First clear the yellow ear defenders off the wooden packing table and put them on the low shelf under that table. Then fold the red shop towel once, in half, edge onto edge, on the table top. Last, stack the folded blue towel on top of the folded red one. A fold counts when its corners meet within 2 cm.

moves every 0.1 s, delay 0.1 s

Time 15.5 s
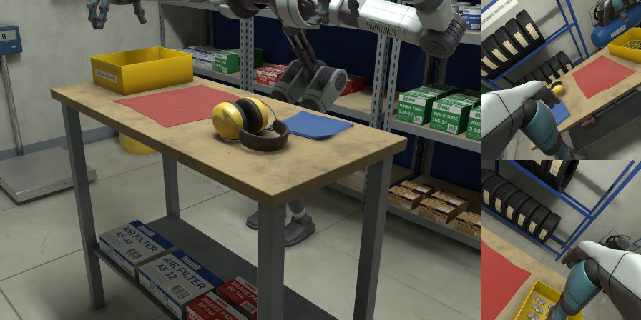C524 R414551627500600500425499434119t521486652i530630654m506630655e391536744 L567546595500600501575499566119t521513652i530370654m506370654e660567651

hold
Lt500502500i500497499m500499500
Lt500510496i500488494m500493496
Lt499519490i500478486m500483489
Lt501524485i500475480m500479486
Lt499521483i500482483m500480484
R500500500 L500500500t501513488i500491491m500489490
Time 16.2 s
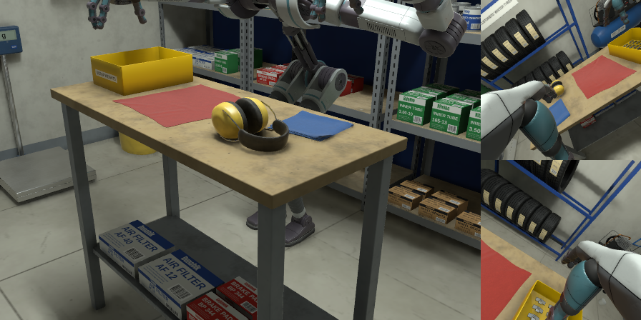C524 R414551627500600499425499434119t521486652i530630654m506630655e391536744 L566546595500600501575499566119t521536640i530348638m506351643e660567651

Lt502506493i500495495m500491491
Lt500502497
Lt499500499i500501500m500499500
L495502495t499496503i500506506m500506506
L488505488t500493507i500510509m500510509
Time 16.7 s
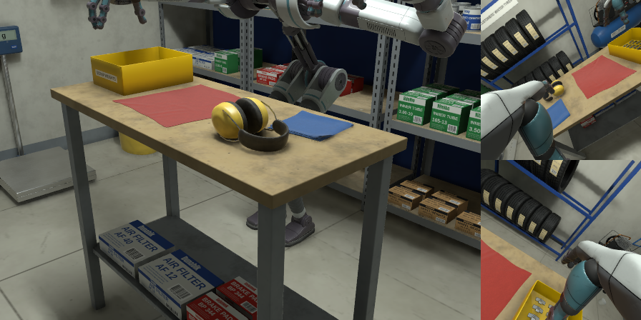C524 R414551627500600499425499434119t521486652i530630654m506630655e391536744 L566546594500600501575499566119t521544631i530342632m506341633e660567651

L478509478t500490509i500511510m500511509
L471513470500501500500t500492507i500506505m500505505
L466515465i500504504m500504504
L464516463m500502502
L463516462499501501500t500499501i500502501
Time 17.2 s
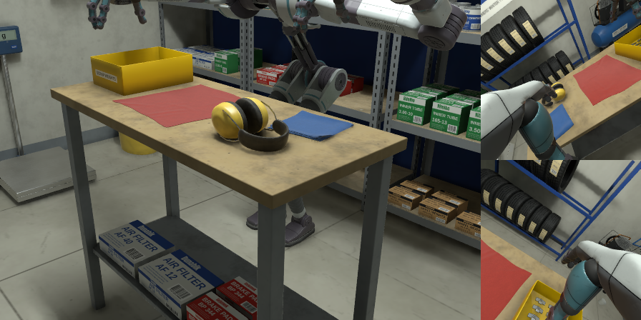C524 R414551627500600499425499434119t521486652i530630654m506630655e391536744 L553552581501600502576498565119t522533641i530353643m506352644e656561644

L463517462t500499501
L464516462t500498501
L464516463t500502499i500501500m500501500
L463516463498501501500t500498500i500503501m500502500
L463517462t500499500i500499500m500500499
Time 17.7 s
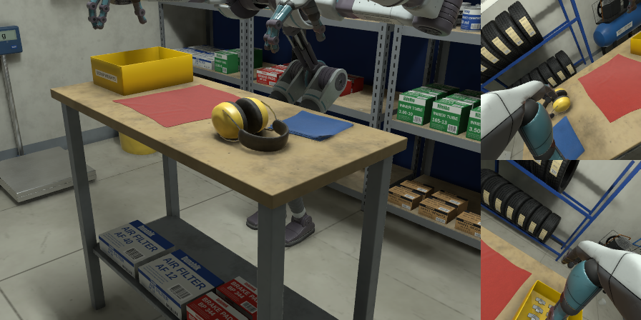C524 R414551627500600499425499434119t521486652i530630654m506630655e391536744 L534561562501600502577498564119t522532642i530355643m506354644e646549632

L463516462499501501500m500499500
L463516462m500499500
L463516462e468479477
L463517463499501501500e465483478
L464517464
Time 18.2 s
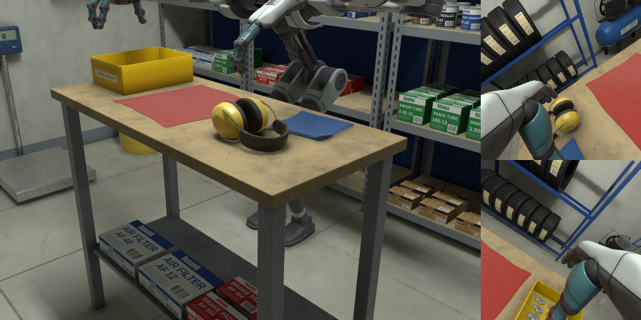C524 R414551627500600499425499434119t521486652i530630654m506630655e391536744 L515569543500600502577499563119t522530642i530354643m506353644e631536620

L466515465
L472512471
L479508479
L489505488
hold
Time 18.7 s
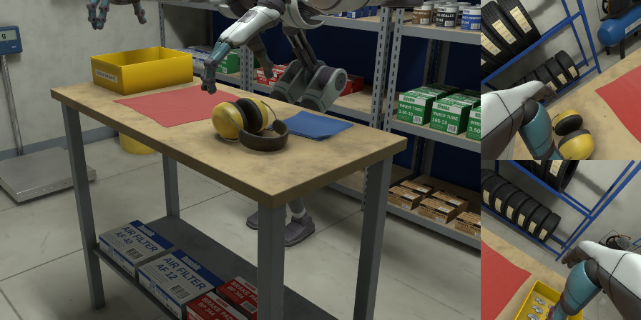C524 R414551627500600499425499434119t521486652i530630654m506630655e391536744 L500576528500600501578499563119t522530642i530354643m506353644e613529612

L500500499
L500499500499501500500
hold
hold
L500502500i500502501
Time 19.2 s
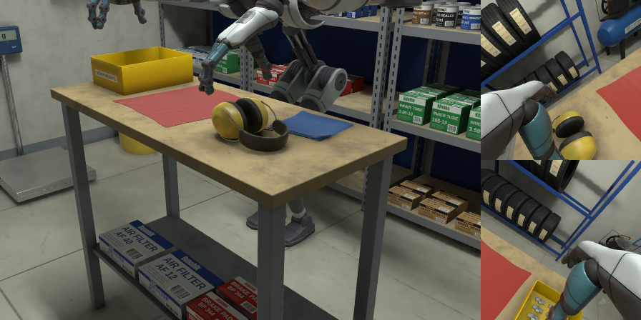C524 R414551627500600499425499434119t521486652i530630654m506630655e391536745 L500576528500600500579500562119t522530642i530354643m506353644e612528611

L501509500t500497502
L502519500t500496502i500504502m500502501
L502527500t500499500i500502501
L501530499t500499500m500501500
L500526500t500494503i500504502m500502501
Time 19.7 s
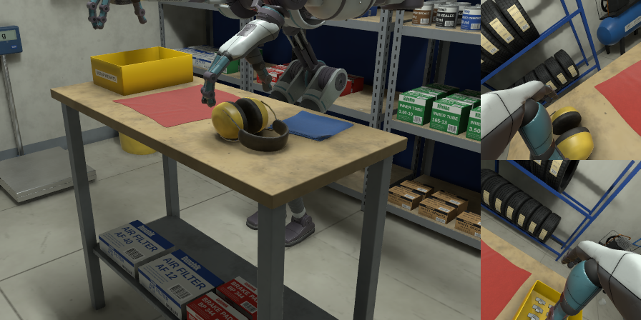C524 R414551627500600499425499434119t521486652i530630654m506630655e391536744 L500584528500600500579500562119t522527643i530357645m506355645e612530611

L500519500t500499501i500500501m500502502
L500510500t500497501i500502501m500501501
Lt500503499i500498499
hold
hold
Lt500498501i500503502m500503502
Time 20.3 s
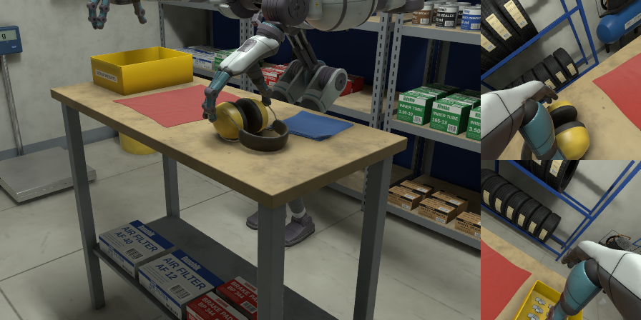C524 R414551627500600499425499434119t521486652i530630654m506630655e391536744 L500591528500600500579500562119t521526644i530357645m506356646e613532611

Lt500494504i500507505m500506505
Lt500490506i500510507m500509507
Lt500490506i500511506m500511506
Li500511505m500512504
Lt500493503i500511503m500512502
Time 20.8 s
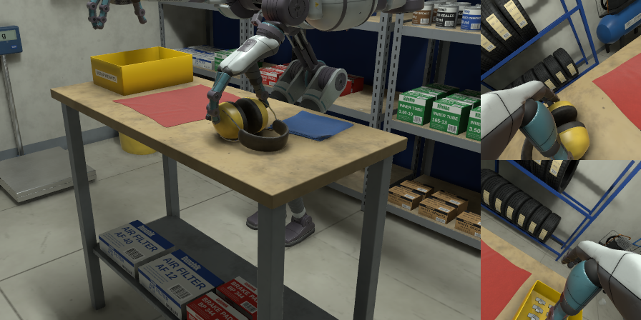C524 R414551627500600499425499434119t521486652i530630654m506630655e391536744 L500591528500600500579500562119t521517651i530369653m506367653e613532611

Lt500496501i500505501m500510501
Lt500489503m500499500
Lt500477505i500507502m500501500
Lt500469506i500513504m500504501
Lt500472505i500516504m500507501
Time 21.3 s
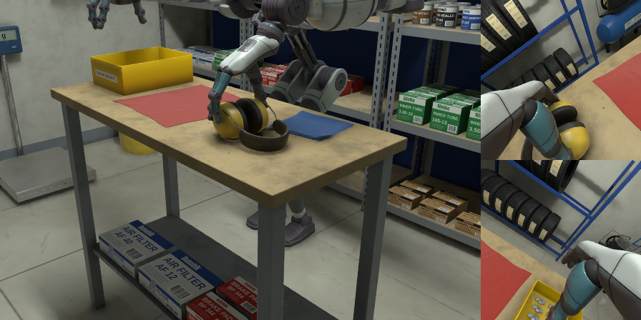C524 R414551627500600499425499434119t521486652i530630654m506630655e391536744 L501591528500600500579500562119t521513652i530371653m506371654e613532611

Lt500471505i499522505m500514501
hold
hold
L503489503m500512501
L506476507e509501504
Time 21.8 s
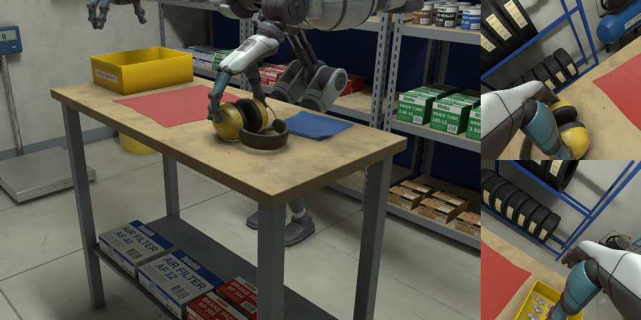C524 R414551627500600499425499434119t521486652i530630654m506630655e391536744 L500591528500600500579500562119t521513652i530372654m505372654e612531611

L513466515499501501500
L521466525
L529476535
L535489541
L538498544501501500500
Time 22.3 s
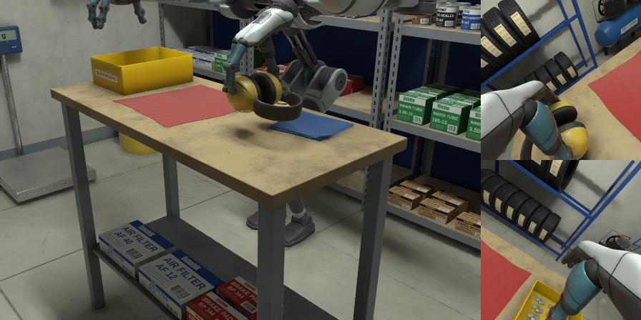C524 R414551627500600499425499434119t521486652i530630654m506630655e391536744 L510577539499600499579501561119t521513652i530372654m505372654e624534617

L538499545
L538499545501501499500
L538499545501502499500e536528531
L538499545e535527534
L538500545e533528536
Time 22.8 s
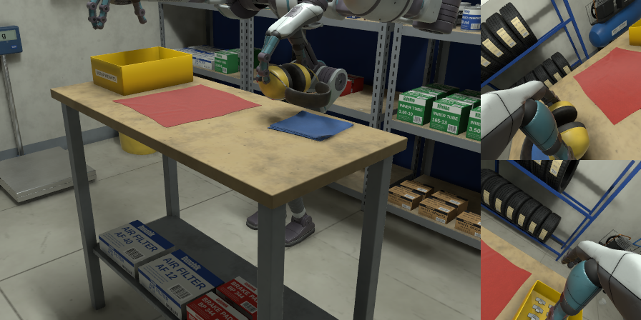C524 R414551627500600500425500434119t521486652i530630654m506630655e391536744 L530577562499600499580501560119t521513652i530372654m505372654e646548632

L538500546501501499500e531529538
L538500546e528528539
L538501546501501499500
L537503545
L535511544501502500500
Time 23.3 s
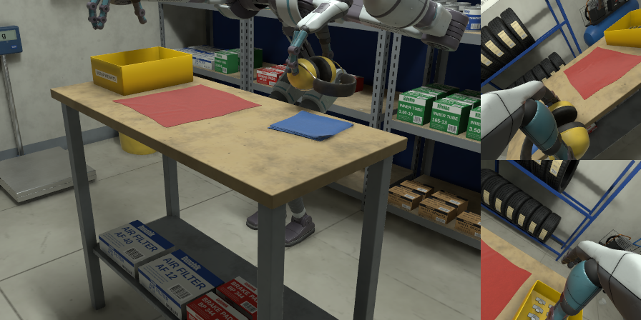C524 R414551627500600500425500434119t521486652i530630654m506630655e391536744 L550577585499600499581501559119t521513652i530372654m505372654e662564652

L531521542
L524534537e517524549
L516544530501501499500
L507551523
L501554517
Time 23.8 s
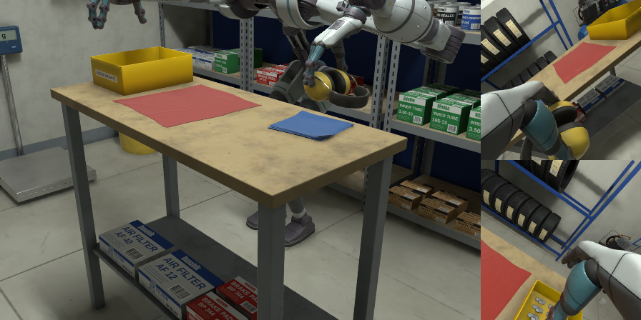C524 R414551627500600499425499434119t521486652i530630654m506630655e391536744 L563593604499600499582501557119t521513652i530372654m505372654e672579677

L498556513
L496556511
L493556510e502506517
L491555509e501505512
L488555507e498509506
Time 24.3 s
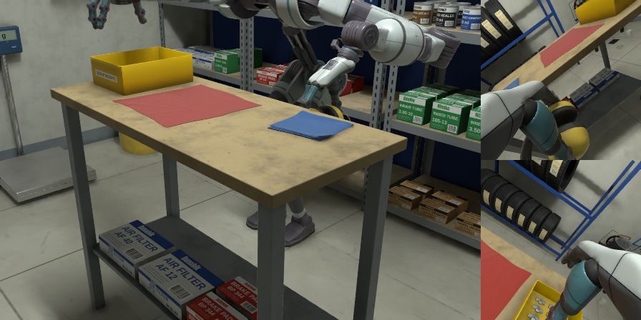C524 R414551627500600499425499434119t521486652i530630654m506630655e391536744 L561623611500600500582500557119t521513652i530372654m505372654e674585690

L484554505
L480553503
L477552502
L474551500500499501500
L471549499t500471505i499519504m502512501
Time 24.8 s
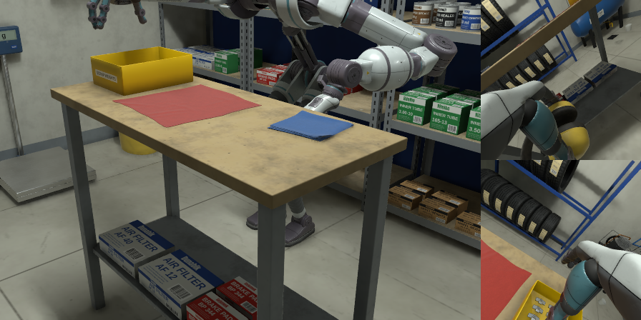C524 R414551627500600499425499434119t521486652i530630654m506630655e391536744 L552651614500600500582500557119t521513652i530372654m505372654e671591689

L469548497
L467546496e475533484
L465545495499499501500
L463544494499498501500
L463544494
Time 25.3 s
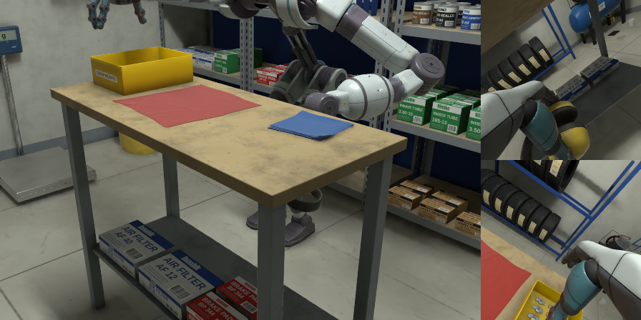C524 R414551627500600499425499434119t521486652i530630654m506630655e391536744 L535677613500600500582500558119t521513652i530372654m506372654e659607680

L463544494500499501500
L463544494500499501500
L463543493500498500500
L463542492
L462542490
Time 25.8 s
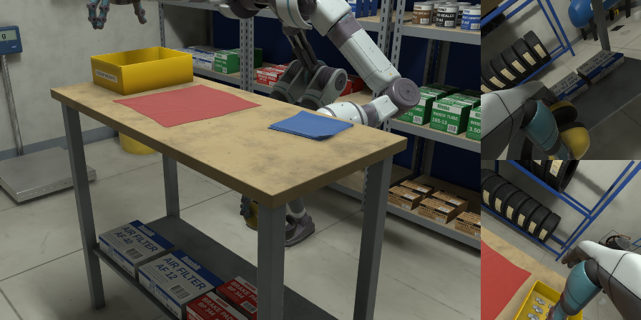C524 R414551627500600499425499434119t521486652i530630654m506630655e391536744 L516700610500600500580500560119t521513652i530372654m506372654e640627677

L460540487
L458536483
L458530478499500501500
L461526475
L471527478
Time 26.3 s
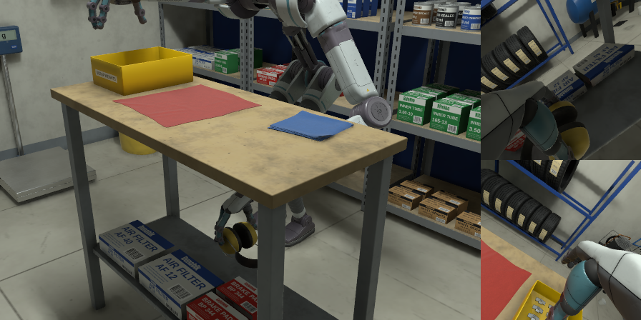C524 R414551627500600499425499434119t521486652i530630654m506630655e391536744 L495720603500600500581500559119t521513652i530372654m506372654e616642674

L482529485500501501500
L492527493
L498520496
L500512499499499500500
hold
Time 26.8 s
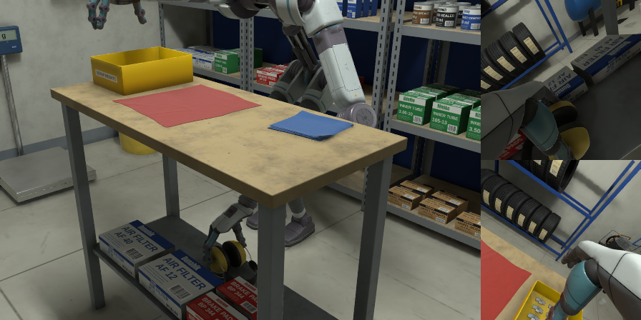C524 R414551627500600499425499434119t521486652i530630654m506630655e391536745 L489733598499600500581500558119t521513652i530372654m506372654e603646670

hold
hold
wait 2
L500500500
L500503500t501471505m500512501
L500505500
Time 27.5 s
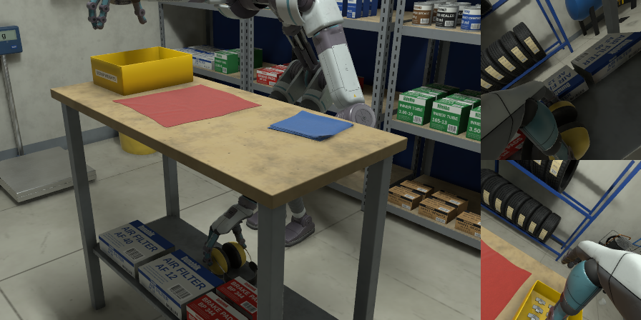C524 R414551627500600499425499434119t521486652i530630654m506630655e391536744 L489734598500600500581501559119t521513652i530372654m506372654e602646671

L500505500
L500505499
L500505500
L501499500
hold
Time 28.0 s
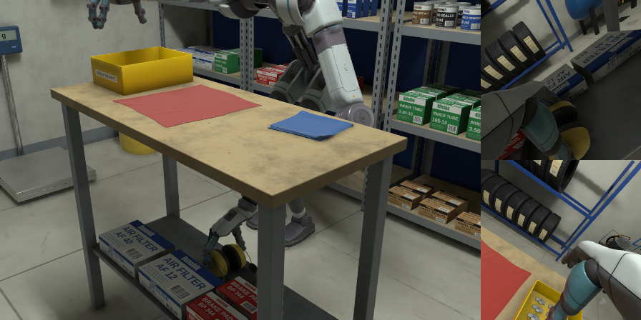C524 R414551627500600499425499434119t521486652i530630654m506630655e391536744 L488736598500600500581500559119t522514652i530373654m506373655e601647671

hold
hold
hold
hold
L500501500
L500502500t500478505i499514503m501508501
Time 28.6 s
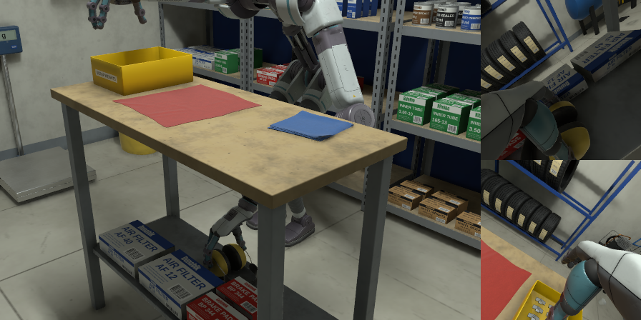C524 R414551627500600499425499434119t521486652i530630654m506630655e391536744 L489736598500600500581501559119t522514652i530373654m506373655e601647671

Lt500493502i500504501m500503500
Lt500501500i500499500m500499500
hold
Lm500499500
Lt500501499i499500500
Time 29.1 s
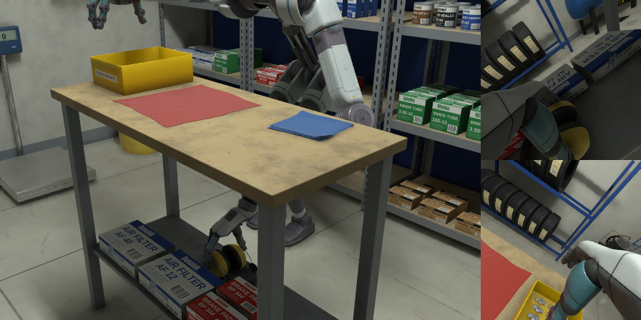C524 R414551627500600499425499434119t521486652i530630654m506630655e391536744 L489736598500600500581501559119t522516651i530370654m506371654e601647671

Lt500504498i500498499m500497499
L500501500t500507496i500490495m500493497
Lt500505497m500494497
Lt500500499
Lt502498501i500495497m500499500
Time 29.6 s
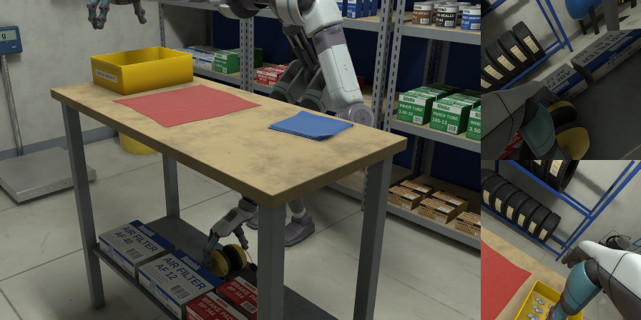C524 R414551627500600499425499434119t521486652i530630654m506630655e391536744 L489736598500600500581501559119t522522648i530366652m506364652e601647671

Lt501498501m500501500
hold
Lt499499500i501496498m500501500
L500498500t498500500
L500487500
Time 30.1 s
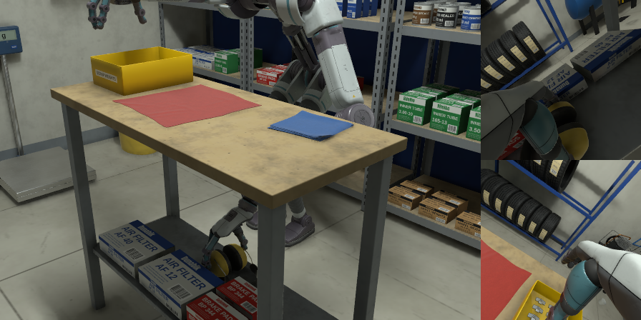C524 R414551627500600499425499434119t521486652i530630654m506630655e391536744 L489736598500600500581501559119t523519649i530367652m506365651e601647671

L501475500
L505462501
L512457502501501500500
L527461503
L541469504500502500500
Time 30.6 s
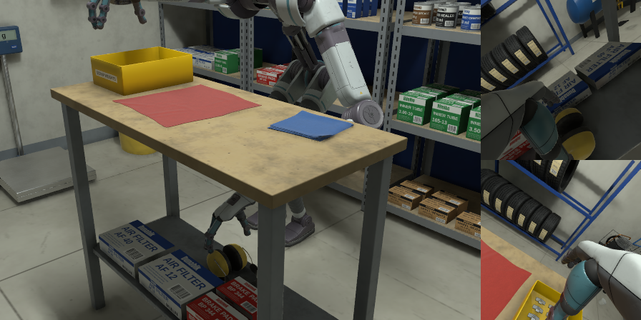C524 R414551627500600499425499434119t521486652i530630654m506630655e391536744 L492720598499600500581501559119t521519649i530367652m506365651e608643670

L549472506
L549469506t500498501i500504502m500501501
L547466507501501499500t500495503i500508502m500504503
Rt500501501i500499501m500498500 L545464507t500492504i500510502m500508503
Rt500505501i500495501m500495500 L543461507t500490503i500509501m500510502
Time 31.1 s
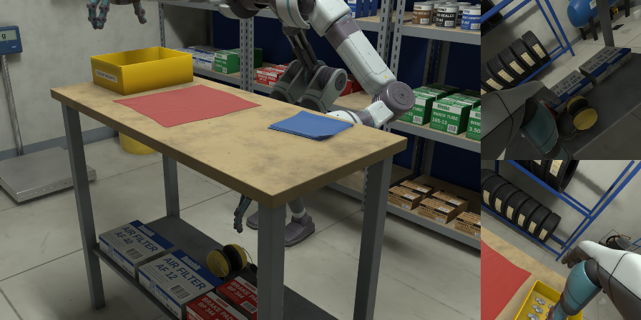C524 R414551627500600499425500434119t521486652i530630654m506630655e391536745 L516703601500600499582501557119t521517651i530374654m506367653e633628669

Rt500508501i500492501m500492500 L542459507t500489502i500509500m500511501
Rt500511501i500491500m500490500 L540458507t500488501i500510500m500511500
Rt500512501i500495499m500489500 L540458508t500489501i500510500m500511500
Ri500497498m500489500 L540458508t500493500i500510500m500511500
Ri500496499m500489500 L540457507i500511500m500511500
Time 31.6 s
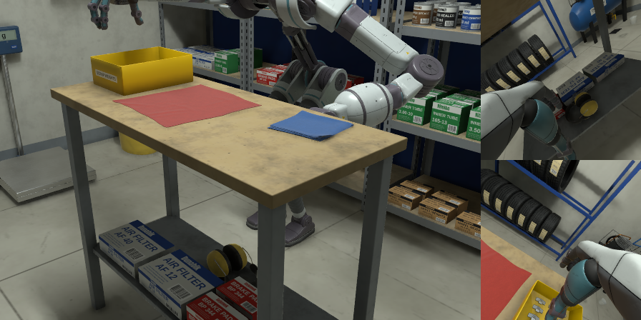C524 R414551627500600500425500434095t521501656i530616655m506617654e391536744 L537681604499600500582501557091t521499656i530390655m506385655e656606671

Rt500501498i500493499m500489500 L539457507t500499498i500511500m500511500e529467524
Rt500504499i500491500m500489500 L538456507500499499500t500496499i500511500m500511500e526471528
Rt500508500i500490500m500489500 L536455506t500492500i500505500m500511500e523473528
Rt500510500i500489500m500489500 L534452505t500490500i500505500m500511500e519475526
Rt500511500i500489500m500495500 L530450503501499499500t500489500i500504500m500505500
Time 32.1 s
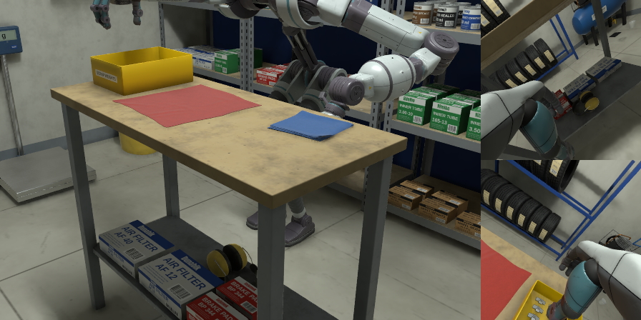C524 R414551627500600499425500434073t521508654i530604655m506599655e391536745 L556658608499600499582501558069t521492653i530404655m506402655e671589684

Rt500510500i500490500m500495500 L526448502t500489500m500504500
Rt500510500i500495500 L520446500t500495500i500501500m500501500
Rt500500499m500498500 L515444499500499499500t500495499i500505499m500504499
Rt500508499i500493499m500495499 L508442496500498500500t500499500i500500499m500501500
Rt500501500i500498500m500499500 L503442494501498500500t500497500i500499500
